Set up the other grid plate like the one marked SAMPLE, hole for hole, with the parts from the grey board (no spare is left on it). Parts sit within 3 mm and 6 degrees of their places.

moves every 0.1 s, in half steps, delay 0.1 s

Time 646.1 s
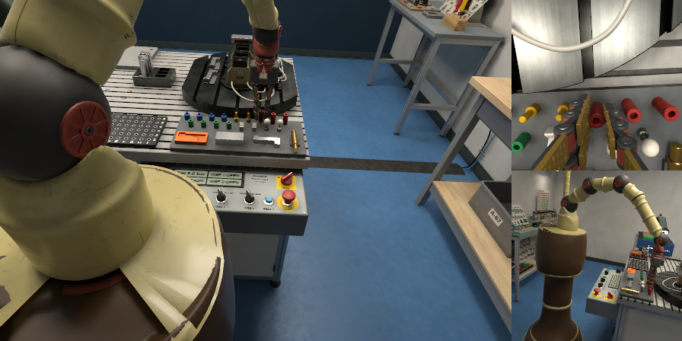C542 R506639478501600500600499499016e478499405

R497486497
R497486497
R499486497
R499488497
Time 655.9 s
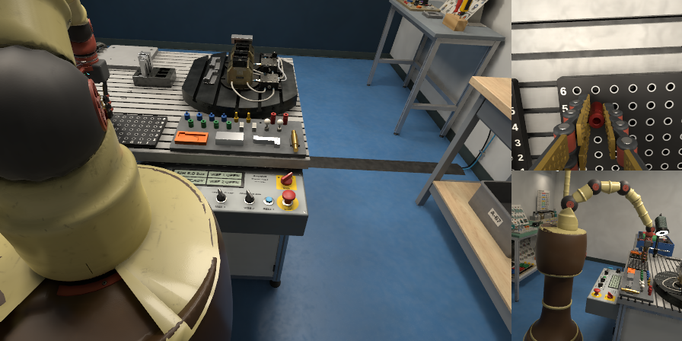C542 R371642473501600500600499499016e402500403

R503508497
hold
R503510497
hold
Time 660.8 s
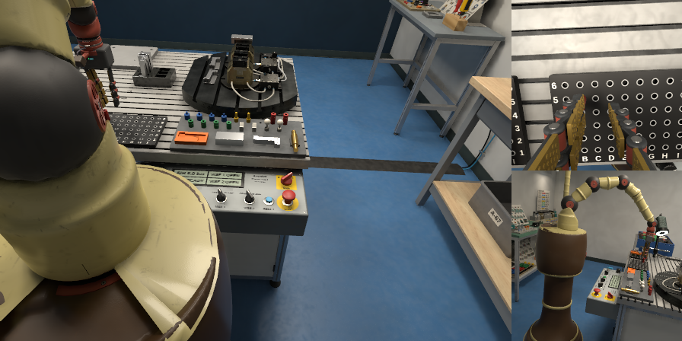C542 R380630473501600500600499499030e407491400

R611498510
R608496511
R609496509
R610494507
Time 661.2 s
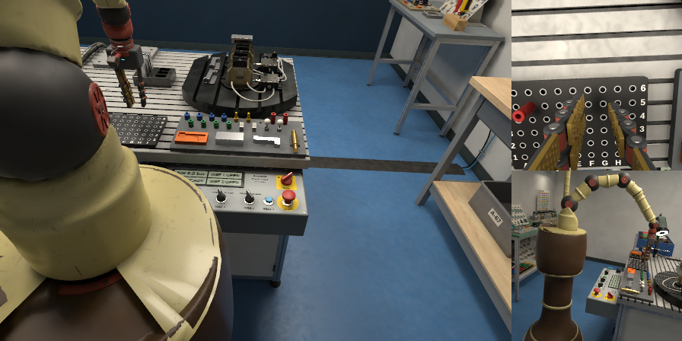C542 R402631476501600500600499499030e419488401

R611496505
R610496507
R609498509
R603498508
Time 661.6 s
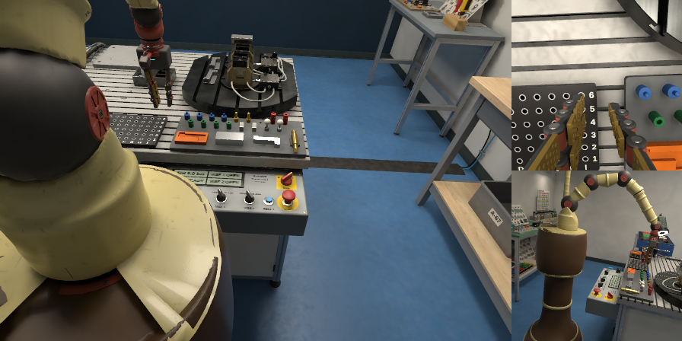C542 R424630478501600500600499499030e431487403

R590502507
R561514504
R532526500
R510528498
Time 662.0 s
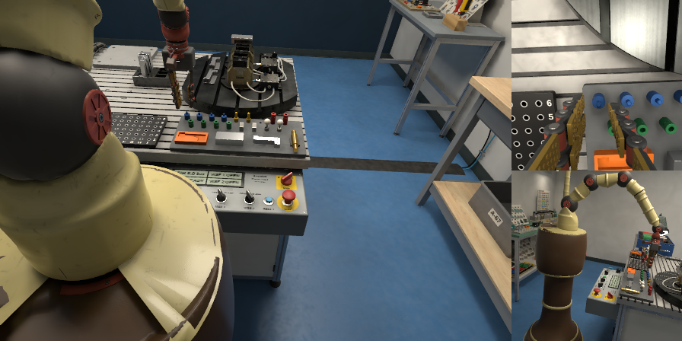C542 R440633479500600500600500499030e440488404

R500518500
hold
R497500497
hold
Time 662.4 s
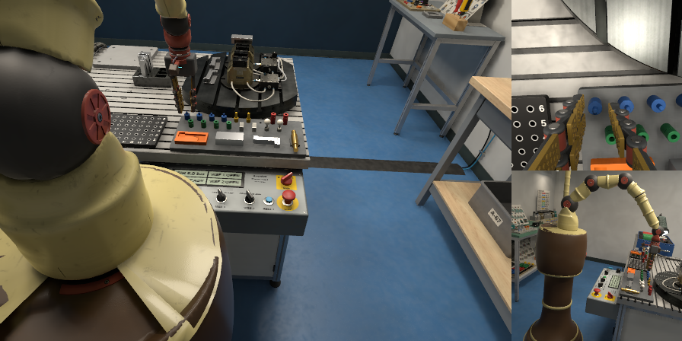C542 R440636480501600500600499499030e441491406

hold
R501496498
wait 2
R497496497
hold
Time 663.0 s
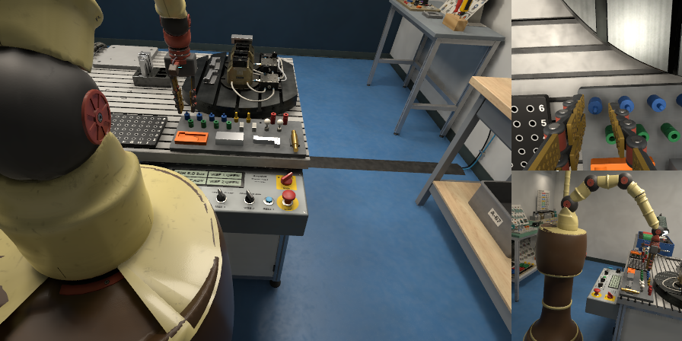C542 R440637480501600500600499499030e441491406

hold
hold
R501500498
R501506498
R498514499
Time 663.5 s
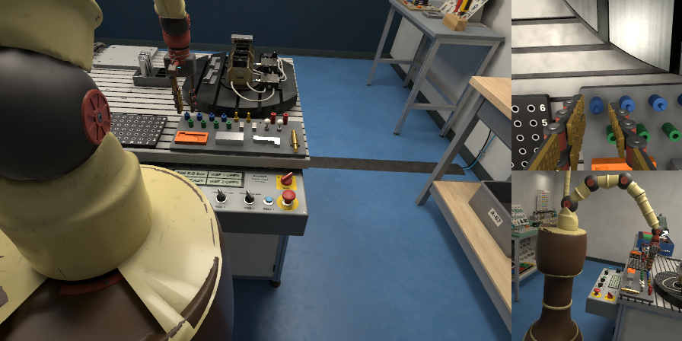C542 R440637480501600500600499499030e441491406

R498522499
R499526497
R502526496
R502518496
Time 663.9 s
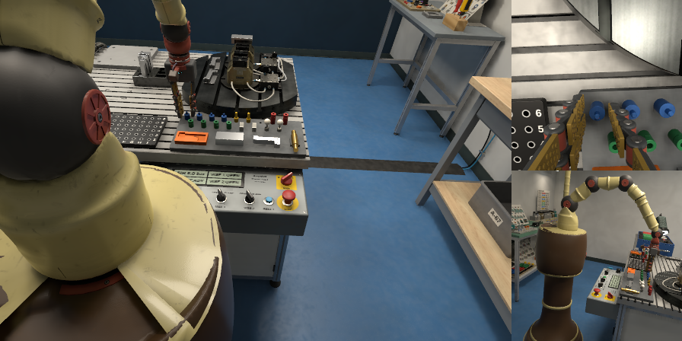C542 R440642480501600500600499499030e440495408

R501512498
hold
hold
hold
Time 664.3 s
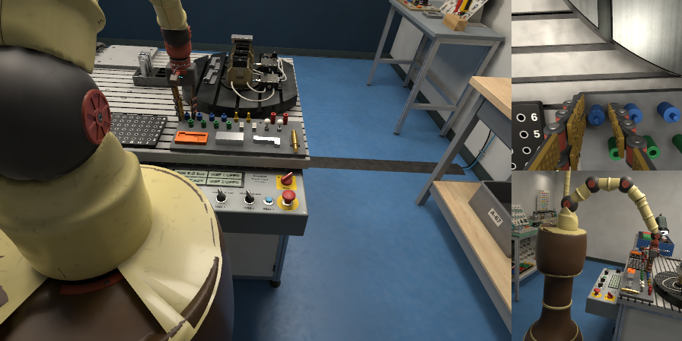C542 R440644480501600500600499499030e441497409

hold
R501498498500500500470
hold
hold
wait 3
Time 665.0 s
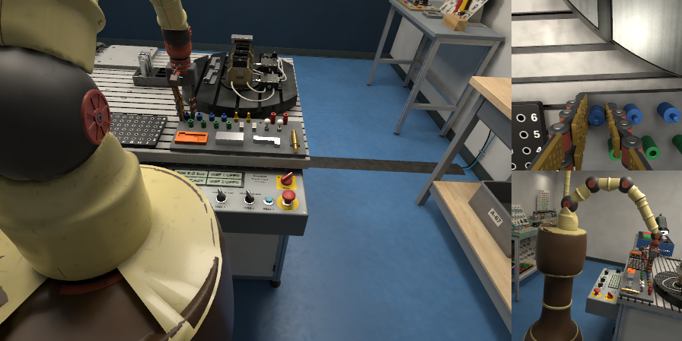C542 R440645480501600500600499499019e441497409

hold
hold
hold
hold
R500490496
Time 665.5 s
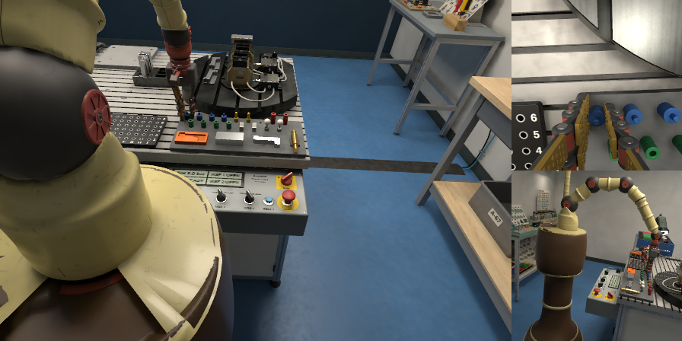C542 R440645480501600500600499499018e441497409

R499484497
R499470497
R499458497
R497444497
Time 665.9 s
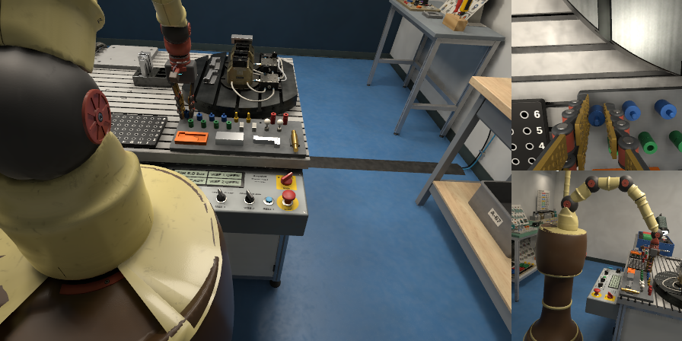C542 R440641480501600500600499499018e441495408

R490438494
R464450483
R435470469
R414488457
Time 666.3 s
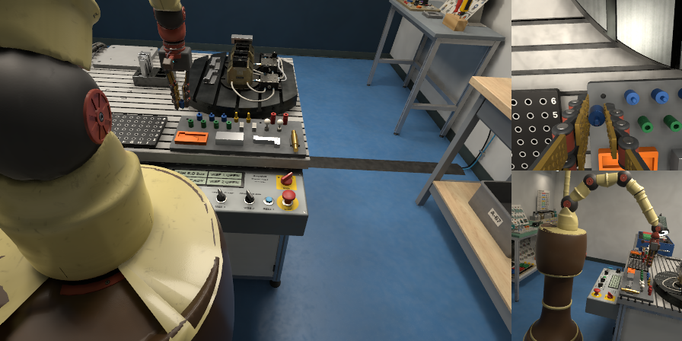C542 R435631478501600500600499499018e439487404

R406492456
R403496453
R402496455
R402498455
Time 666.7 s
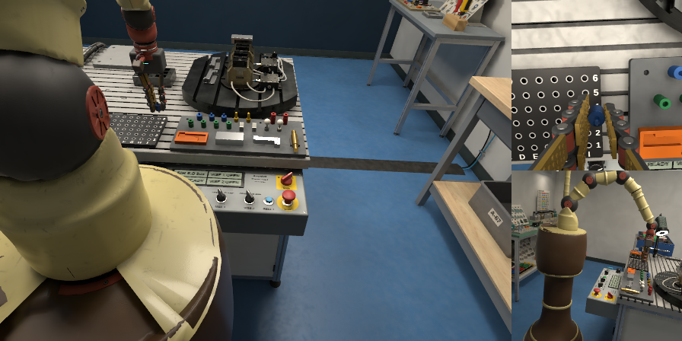C542 R416631469502600500600498499018e429483399

R405500454
R405502452
R403498453
R402496455
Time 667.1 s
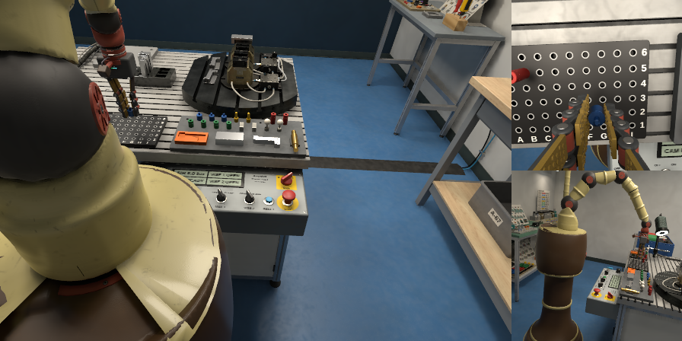C542 R397631460502600500600498499018e418482395

R402498455
R407500457
R417504461
R441516471
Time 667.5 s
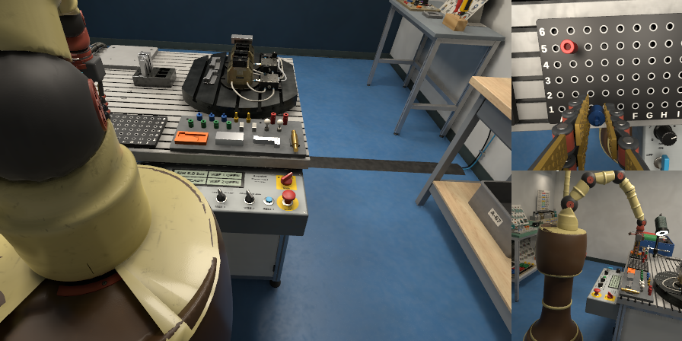C542 R377631451502600500600498499018e406481390

R466530482
R489540491
R499538497
R501528498
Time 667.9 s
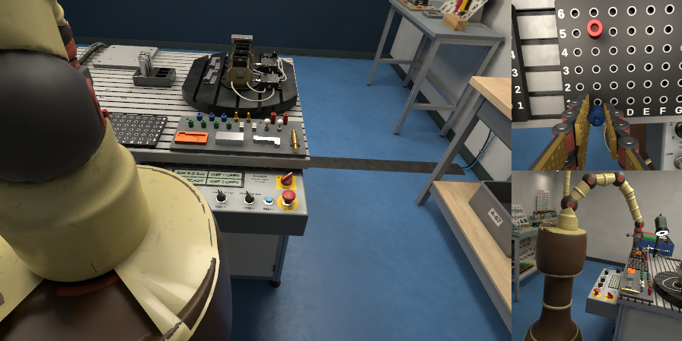C542 R370638448502600500600498499018e401485390

R502514496
R502504496
hold
hold
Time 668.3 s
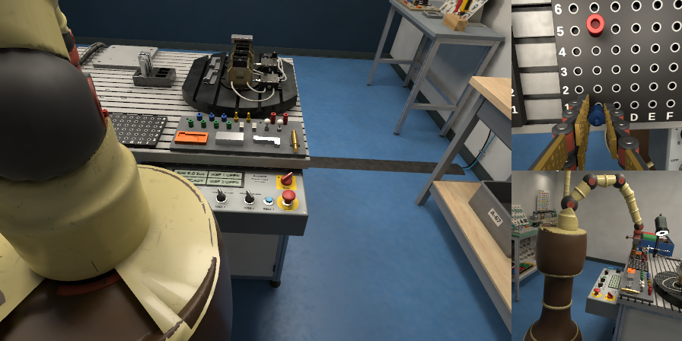C542 R370642448501600500600499499018e400488391

hold
hold
R504496500
hold
hold
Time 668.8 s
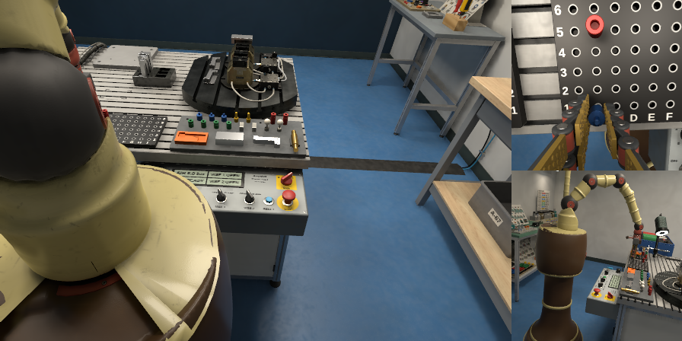C542 R370642448501600500600499499018e400489392

hold
R504498500
hold
R506500502
hold
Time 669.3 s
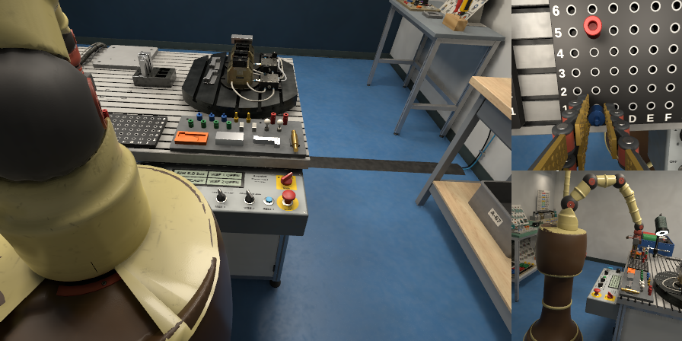C542 R370642448501600500600499499018e400489392

hold
hold
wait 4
R502496496
hold
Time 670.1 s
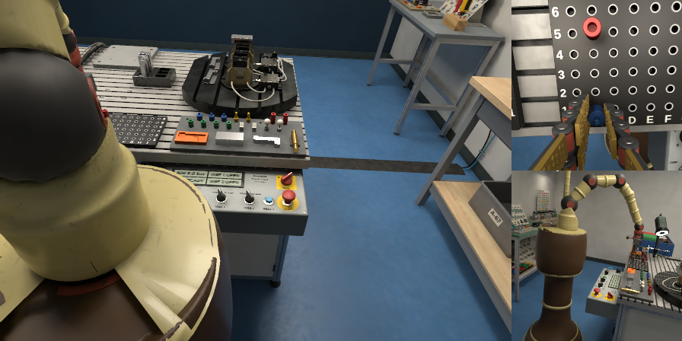C542 R371642449501600500600499499018e400489392

hold
hold
R503498499
R503500499
R503500499
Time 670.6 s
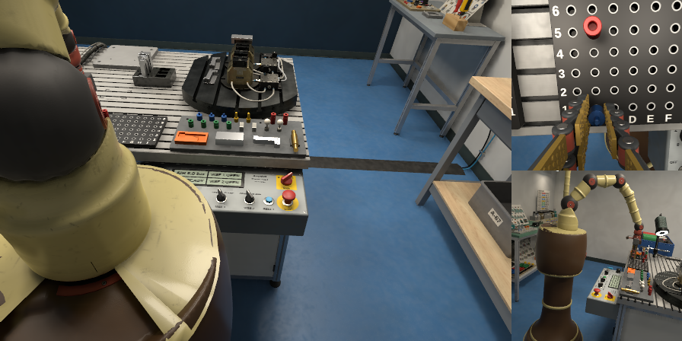C542 R370642448501600500600499499018e400489392

R503500499
R503502499
hold
R503502499
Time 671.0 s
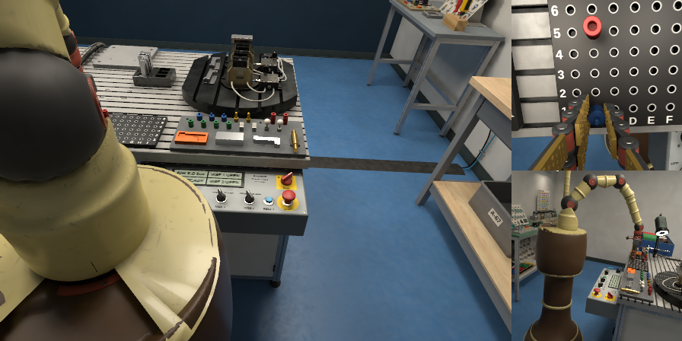C542 R371643448501600500600499499018e400490392

R503504499
R503506499
R503504499
R503502499
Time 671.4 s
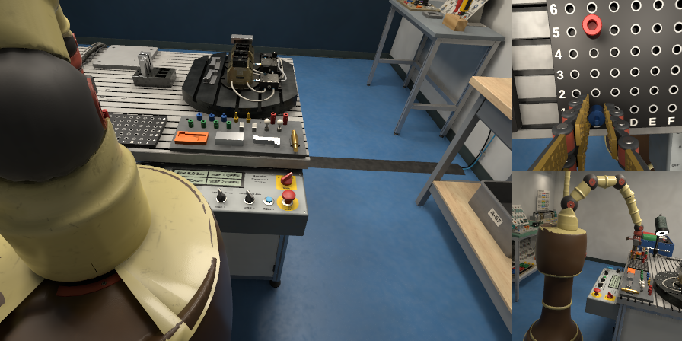C542 R370644448501600500600499499018e400491393

R503502499
R503502499
hold
hold
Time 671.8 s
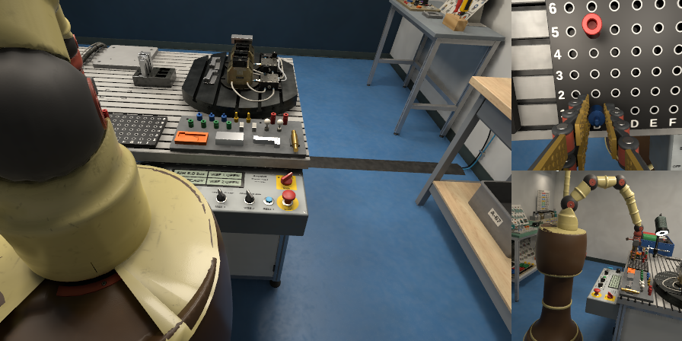C542 R370645448501600500600499499018e399491393

R503496499
hold
hold
hold
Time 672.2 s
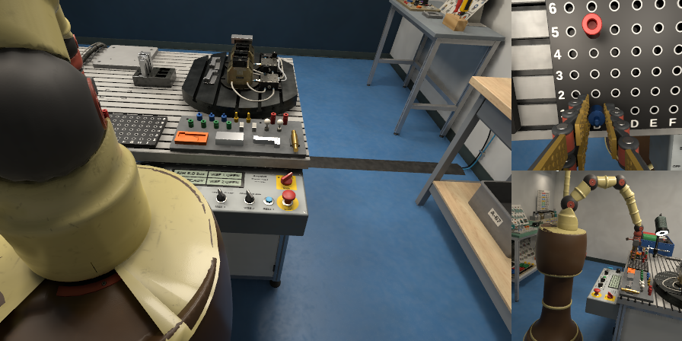C542 R370645448501600500600499499018e399491393

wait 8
R503496499500500500515
R503496499500500500512
hold
hold
hold
hold
hold
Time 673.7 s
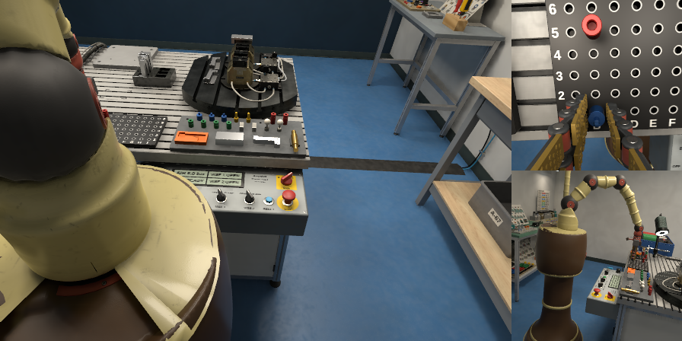C542 R371645449501600500600499499027e400491393

R502498496
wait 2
R503494499
R503490499
R503474499502500501500
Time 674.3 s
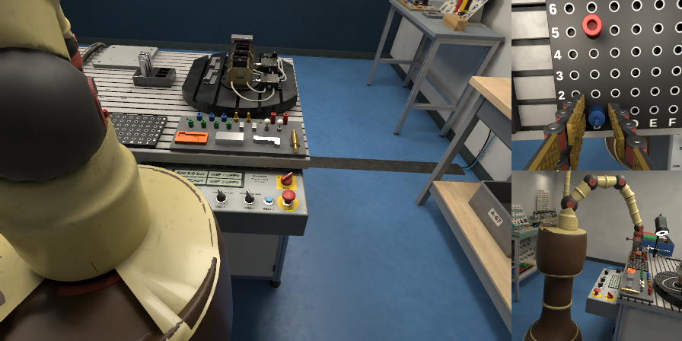C542 R371645448501600500600499499030e399491393

R503460499
R509448499
R521448502
R548462514
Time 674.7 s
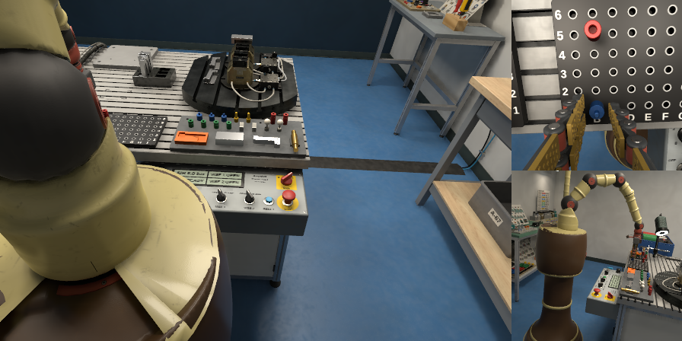C542 R371639449501600501600499499030e401486391

R575480527
R596494536
R600498540
R601498538
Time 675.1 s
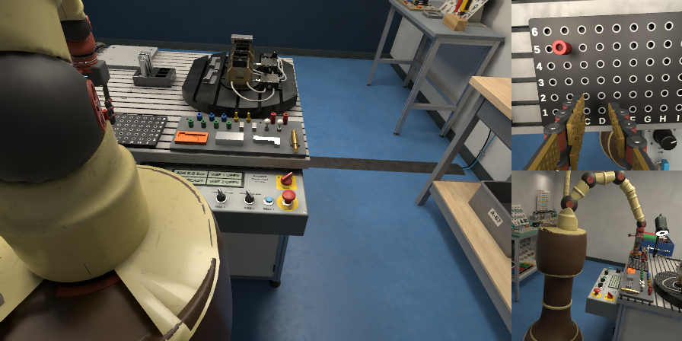C542 R383634453501600500600499499030e409483392

R602498536
R604496537
R604496537
R604498537
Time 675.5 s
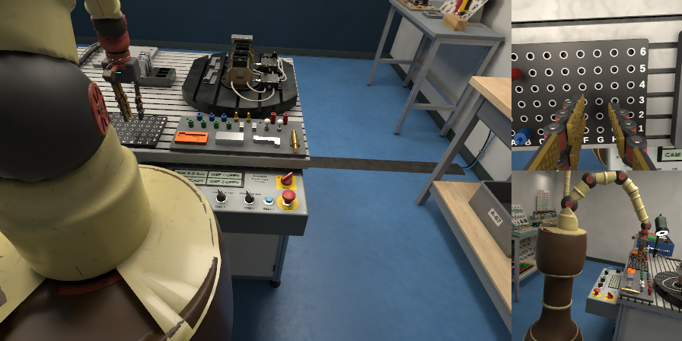C542 R404634462500600500600500499030e420483397

R604498537
R603498534
R603494534
R601494533
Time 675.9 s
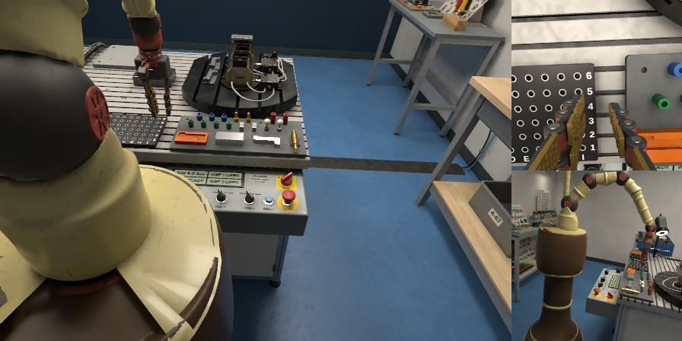C542 R424634469500600500600500499030e432485400

R598494530
R584496527
R570498525
R551502519
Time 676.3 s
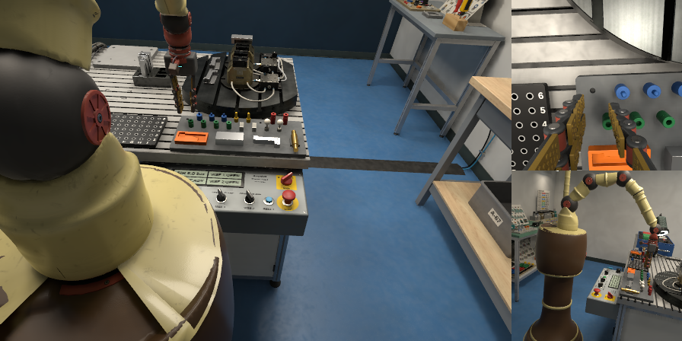C542 R443634476500600500600500499030e443488403

R534504512
R517506505
R505508498
R499504497
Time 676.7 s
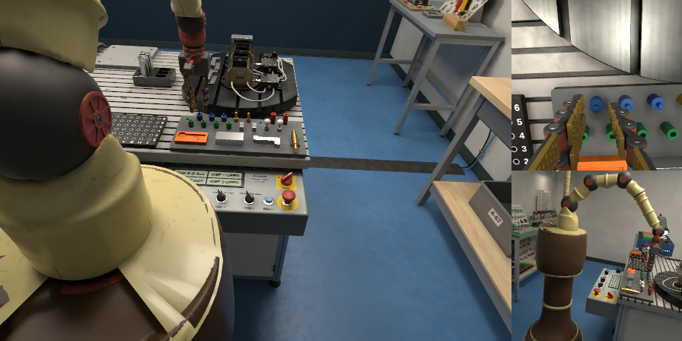C542 R451635480501600500600499499030e447491405

hold
hold
hold
hold
hold
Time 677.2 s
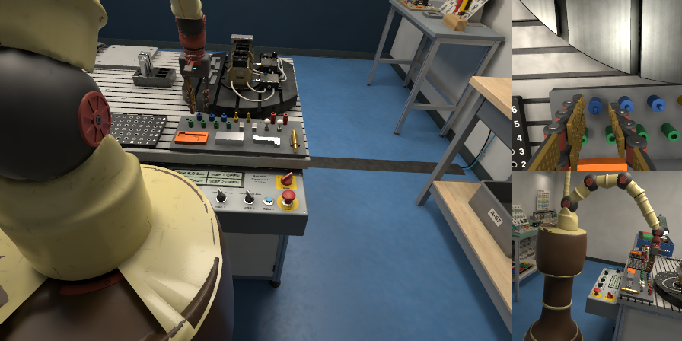C542 R451636480501600500600499499030e447491406

R497498497
hold
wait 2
R497498497
R497504497
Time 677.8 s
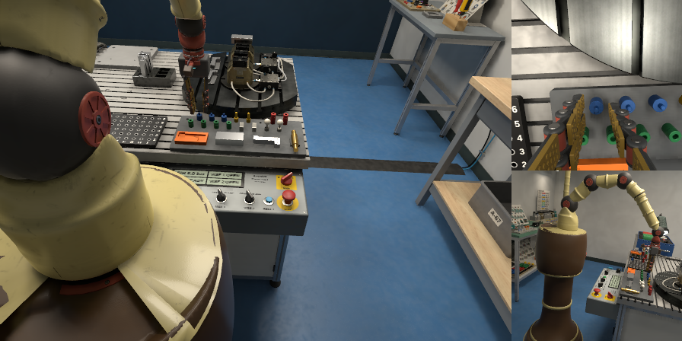C542 R451637479501600500600499499030e447491406

R498512495
R498520495
R497524497
R499524497
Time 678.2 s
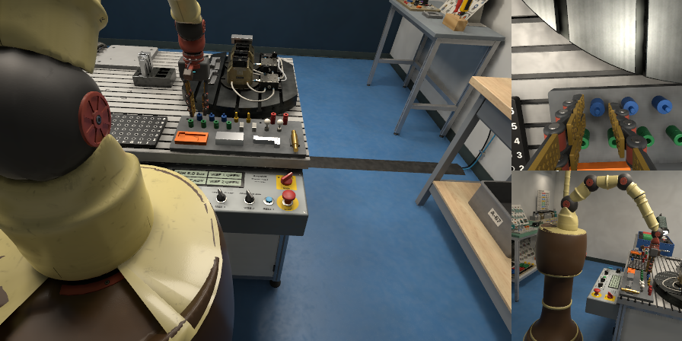C542 R451640479501600500600499499030e447493406

R501518498500500500500
R501508498
R499502497
hold
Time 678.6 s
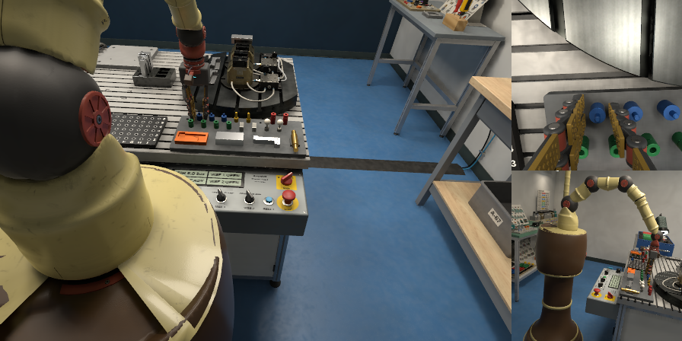C542 R451644479501600500600499499030e447496408

hold
hold
R500496496500500500470
hold
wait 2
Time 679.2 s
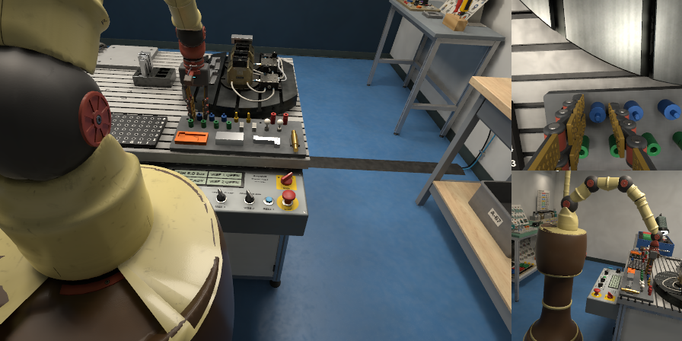C542 R451644479501600500600499499030e447496408

hold
hold
hold
hold
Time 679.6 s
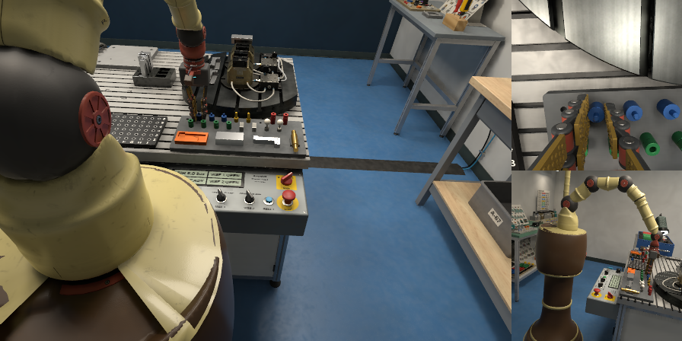C542 R451644479501600500600499499019e447496408

hold
hold
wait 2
R498492499
R498484499
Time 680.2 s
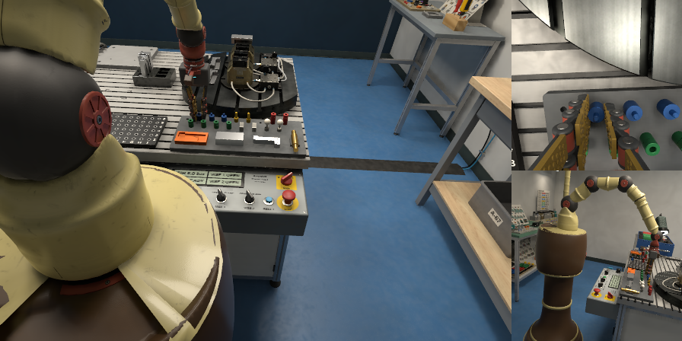C542 R451644479501600500600499499018e447496408

R499468497
R497456497
R491446496
R479446493
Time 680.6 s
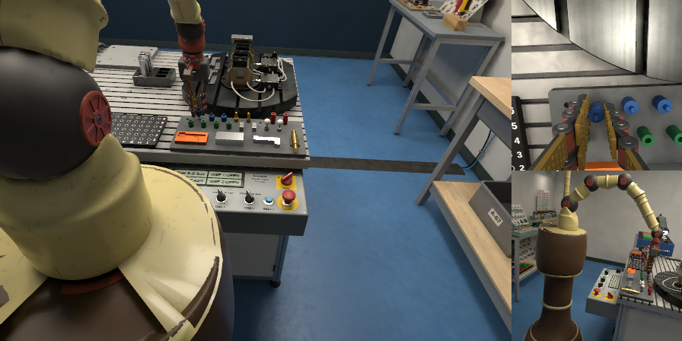C542 R450638479501600500600499499018e447493406

R452462486
R422484480
R400498475
R393498475
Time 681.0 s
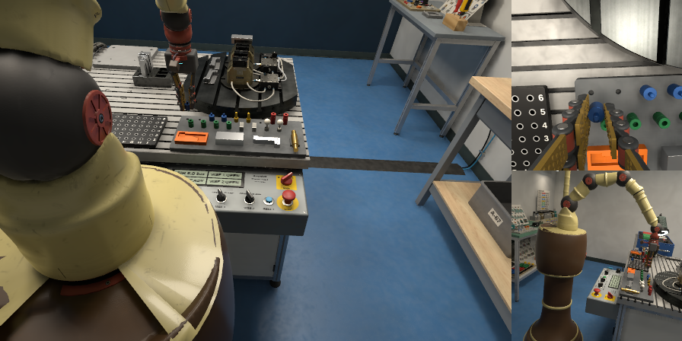C542 R439632476501600500600499499018e442487403

R394498473
R396498469
R398498470
R397496472
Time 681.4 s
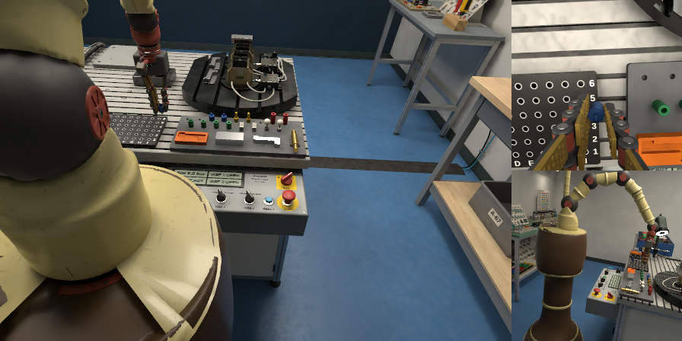C542 R418633471502600500600498499018e430486401

R395494476
R393494475
R393496475
R393498475
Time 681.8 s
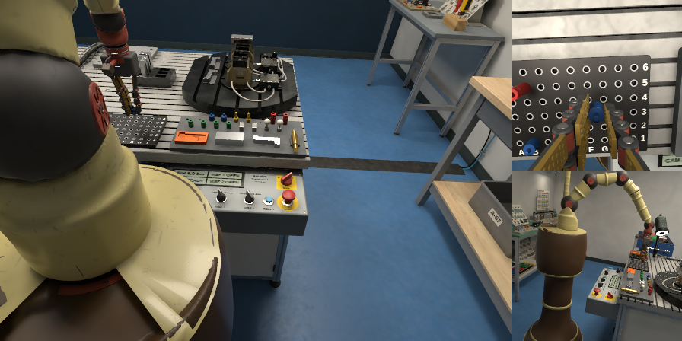C542 R396632466502600500600498499018e418485398

R398498475
R406498476
R426508480
R450520485
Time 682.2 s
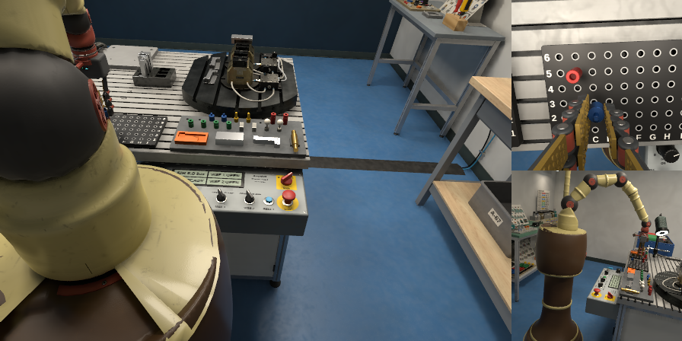C542 R376633461502600500600498499018e406487395

R476532490
R493534495
R501526498
R503516497
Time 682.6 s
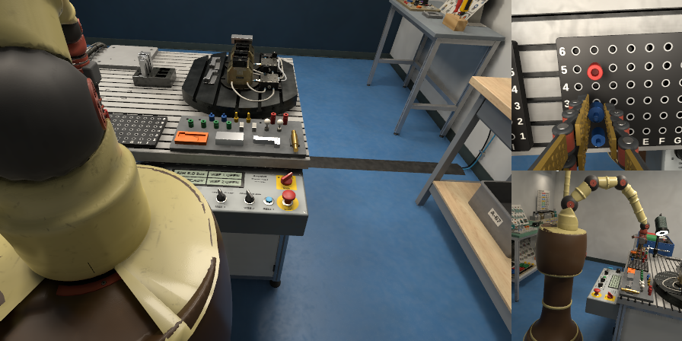C542 R371640460501600500600499499018e402492396

R503504499
hold
hold
hold
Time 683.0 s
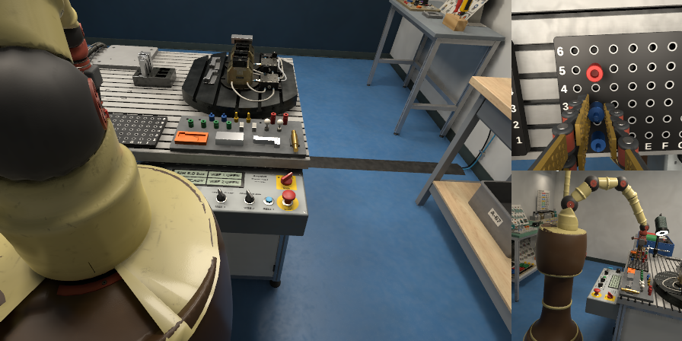C542 R371641460501600500600499499018e401493396

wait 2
R504496500
hold
R505496498
hold
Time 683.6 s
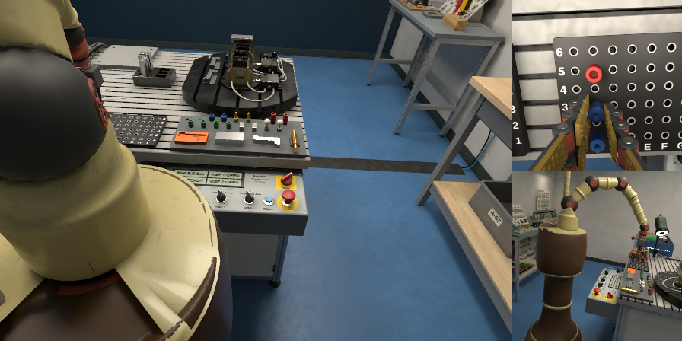C542 R371641460501600500600499499018e401493397

hold
hold
R501498498
R498498499
R498500499
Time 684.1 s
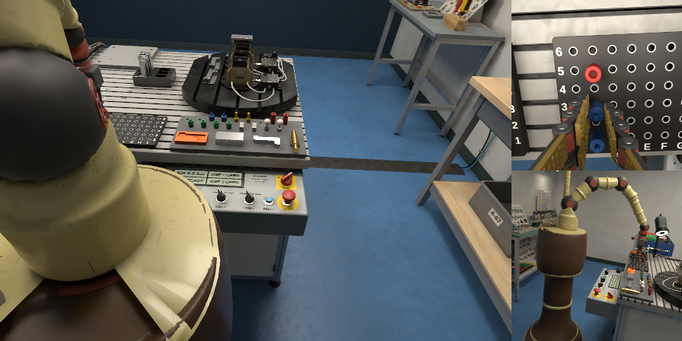C542 R371641460501600500600499499018e401493397

R501500498
R503502497
R503500497
R503500499
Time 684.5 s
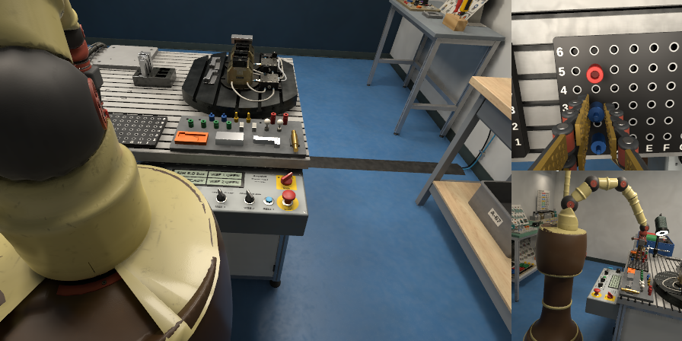C542 R371642460501600500600499499018e401494397

R503502499
hold
R501502498
R501500498
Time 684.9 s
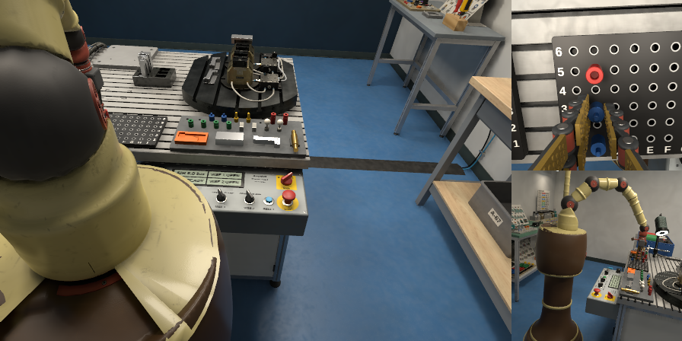C542 R371643460501600500600499499018e401495397

R503502499
R503500499
R503502499
hold
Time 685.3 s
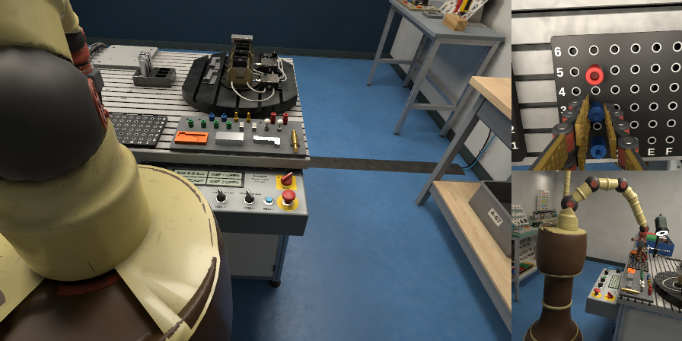C542 R371644460501600500600499499018e401496397

hold
R503496499
hold
hold
hold
